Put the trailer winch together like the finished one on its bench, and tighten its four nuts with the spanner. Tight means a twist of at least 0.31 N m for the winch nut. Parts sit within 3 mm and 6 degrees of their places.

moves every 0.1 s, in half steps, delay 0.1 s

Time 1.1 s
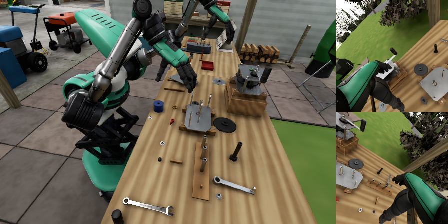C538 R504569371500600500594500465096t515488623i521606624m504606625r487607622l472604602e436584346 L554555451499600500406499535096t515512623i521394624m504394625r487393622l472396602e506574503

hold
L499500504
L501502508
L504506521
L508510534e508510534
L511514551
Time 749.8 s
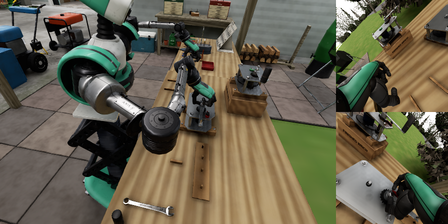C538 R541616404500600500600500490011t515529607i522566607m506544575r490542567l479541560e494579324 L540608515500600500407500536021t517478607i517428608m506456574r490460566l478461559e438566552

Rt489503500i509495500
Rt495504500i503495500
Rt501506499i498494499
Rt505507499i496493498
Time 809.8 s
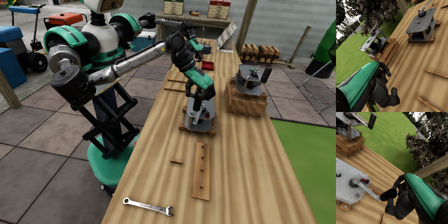C538 R528590377500600500596500473013t518527606i517565608m507545562r490542556l478542551e428570360 L545608517500600501428499570021t517478607i517428608m506456574r490460566l478461559e466565591

R500500500
hold
hold
R501502496
R501504494502500500500
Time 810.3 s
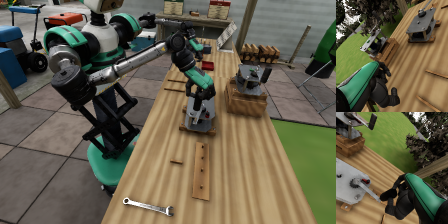C538 R528590377500600500596500473013t518527606i517565608m507545562r490542556l478542551e428570360 L545608517500600501428500570021t517478607i517428608m506456574r490460566l478461559e466565591

R501508492
R501508492504500499500
R499510494
R499508494
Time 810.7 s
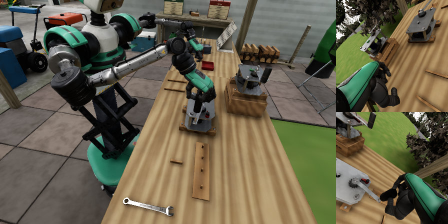C538 R528592376500600502596501473013t518527606i517565608m507545562r490542556l478542551e427571360 L545608517500600501428500570021t517478607i517428608m506456574r490460566l478461559e466565591

R501508494502500500500
R501510492504500501500
R501510496
R500510498
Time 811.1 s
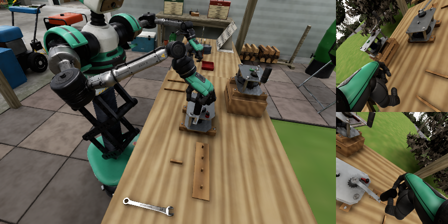C538 R528594375500600504596501473013t518527606i517565608m507545562r490542556l478542551e427572359 L545608517500600500428500570021t517478607i517428608m506456574r490460566l478461559e466565591

R500510500
R500510500
R500510500
R498510500
